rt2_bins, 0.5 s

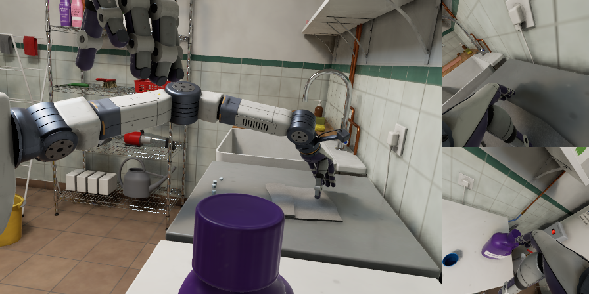R 538 72 1220, 0 0 -100, 100 0 0, 96, tips 15 -12 123, 21 106 124, 4 106 125, -13 107 122, -28 104 102. L 440 836 885, 18 4 -98, 8 -100 -3, 96, tips 15 12 123, 21 -106 124, 4 -106 125, -12 -107 121, -28 -104 103. Base. Camera 803 -118 1228, -60 76 -24, 77 63 7

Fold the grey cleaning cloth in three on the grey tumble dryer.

0 128 128 128 128 128 128 0 128 128 128 128 128 128 128 128 128 128 128 128 128 128 128 127 132 125 130 124 145 0 128 128 128 128 128 128 128 128 128 128 128 128 128 128 128 128 128 128
